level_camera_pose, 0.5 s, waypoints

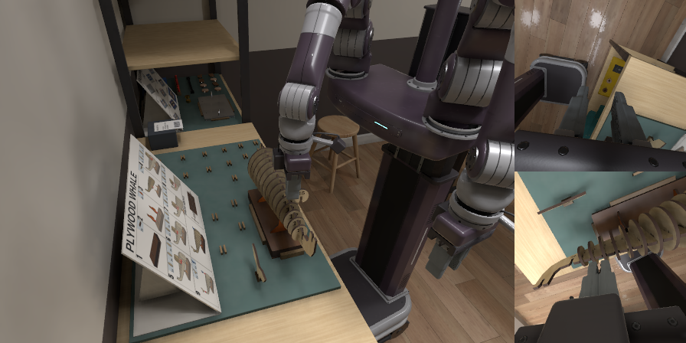R 76 477 565, 1 100 1, -10 0 100, 4. L 330 479 364, -1 100 0, -90 -1 -44, 32. Base. Camera 708, -1 59 80, 100 1 0
R519619391501600501490500600004 L583620341499600500410499456032 B500500500

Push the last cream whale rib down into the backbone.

R521626376501600499473501596000 L583620341500600500410500456032
